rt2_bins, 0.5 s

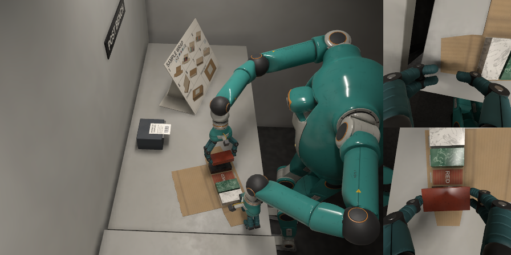R 426 182 85, -12 23 -97, 90 44 -1, 86, tips 0 -54 146, 12 49 147, -12 49 147. L 307 402 34, 3 -6 -100, 41 -91 7, 30, tips 0 24 129, 12 -23 130, -12 -23 130. Base. Camera 421 989 1141, 11 -66 -74, -99 -17 1

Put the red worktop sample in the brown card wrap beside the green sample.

0 116 156 109 128 127 121 113 128 128 128 128 128 128 128 128 128 128 128 128 128 128 128 193 128 128 128 128 128 128 128 128 128 128 128 128
